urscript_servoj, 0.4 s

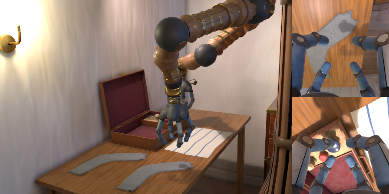R joints -60 65 114 113 123 80 21, 543 -249 919, 1 -1 -100, -15 99 -1, 44, tips 0 -31 179, 32 0 179, 0 32 179, -32 0 179. L joints 66 85 -135 131 53 -62 112, 406 302 929, 0 0 -100, -82 -58 0, 80, tips 0 50 179, 49 0 179, 0 -49 179, -49 0 179. Torso joints 523. Base. Camera -35 1590 1484, 40 -88 -25, -92 -40 -5
servoj([-1.0518, 1.1292, 1.9849, 1.9707, 2.1537, 1.3924, 0.3578]) # right
rq_move(198) # right
set_thumb([0.000, -0.031, 0.179]) # right
set_index([0.032, 0.000, 0.179]) # right
set_middle([0.000, 0.032, 0.179]) # right
set_ring([-0.032, 0.000, 0.179]) # right
servoj([1.1492, 1.4789, -2.3534, 2.2799, 0.9283, -1.0833, 1.9531]) # left
rq_move(151) # left
set_thumb([0.000, 0.050, 0.179]) # left
set_index([0.049, 0.000, 0.179]) # left
set_middle([0.000, -0.049, 0.179]) # left
set_ring([-0.049, 0.000, 0.179]) # left
set_torso([0.523])
set_base([0.000, 0.000, 0.0000])

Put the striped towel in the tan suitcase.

servoj([-1.1373, 1.0596, 2.0150, 2.0734, 2.2360, 1.4749, 0.0345]) # right
set_ring([-0.032, 0.000, 0.180]) # right
servoj([1.1492, 1.4801, -2.3522, 2.2811, 0.9297, -1.0836, 1.9530]) # left
set_index([0.050, 0.000, 0.179]) # left
set_torso([0.522])
set_base([0.000, 0.000, -0.0001])
